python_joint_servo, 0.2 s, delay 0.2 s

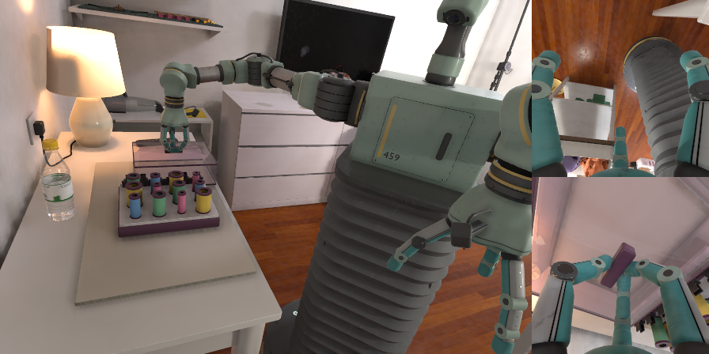R joints 90 125 -99 90 -120 97 67, 63 -718 109, 0 0 -100, 66 75 0, 11, tips 0 -19 146, 7 9 143, -6 9 143. L joints 106 28 -90 108 -112 113 -47, 443 93 268, 0 0 -100, 0 -100 0, 142, tips 0 82 147, 71 -41 147, -71 -41 147. Torso joints 330. Base. Camera 859 -37 553, -83 -34 -45, -44 89 14
right.servo_j([1.570, 2.186, -1.724, 1.568, -2.086, 1.694, 1.161])
right.gripper.move(0.011)
right.move_thumb(0.000, -0.019, 0.146)
right.move_index(0.007, 0.009, 0.143)
right.move_middle(-0.006, 0.009, 0.143)
left.servo_j([1.842, 0.493, -1.573, 1.882, -1.954, 1.977, -0.825])
left.gripper.move(0.142)
left.move_thumb(0.000, 0.082, 0.147)
left.move_index(0.071, -0.041, 0.147)
left.move_middle(-0.071, -0.041, 0.147)
torso.move(0.330)
base.move(0.000, 0.000, 0.000)

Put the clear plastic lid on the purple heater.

right.servo_j([1.432, 2.200, -1.490, 1.596, -2.078, 1.856, 1.102])
right.gripper.move(0.000)
right.move_thumb(0.000, 0.005, 0.133)
right.move_index(-0.012, -0.007, 0.127)
right.move_middle(0.013, -0.007, 0.127)
left.servo_j([1.842, 0.495, -1.573, 1.883, -1.954, 1.977, -0.826])
